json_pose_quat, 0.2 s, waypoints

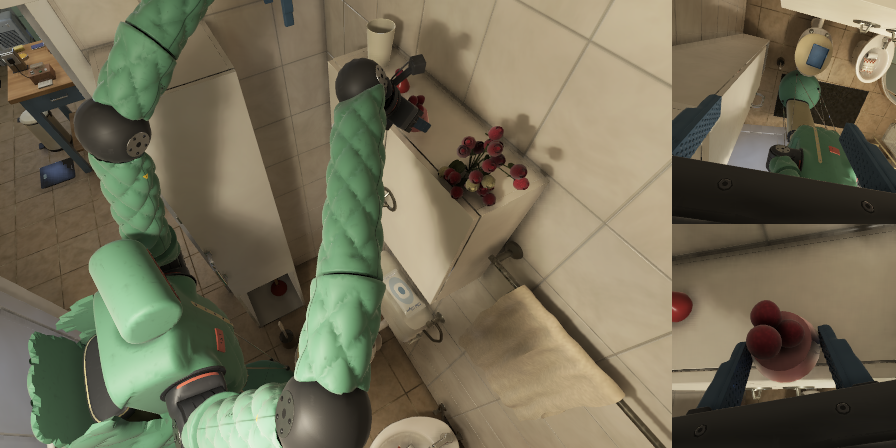R 772 15 1472, 71 11 -70, 14 -99 -1, 62. L 617 346 1606, 0 0 -100, 0 -100 0, 110. Camera 352 -458 1990, 23 50 -83, 88 -47 -4
{"right": {"position": [0.772, 0.015, 1.472], "rotation": [0.031, -0.919, -0.064, -0.388], "gripper": 0.062}, "left": {"position": [0.617, 0.346, 1.606], "rotation": [0.000, -1.000, 0.001, 0.001], "gripper": 0.110}}

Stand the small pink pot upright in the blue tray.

{"right": {"position": [0.755, 0.023, 1.473], "rotation": [0.060, -0.907, -0.113, -0.401], "gripper": 0.052}, "left": {"position": [0.616, 0.345, 1.606], "rotation": [0.000, -1.000, 0.000, 0.000]}}
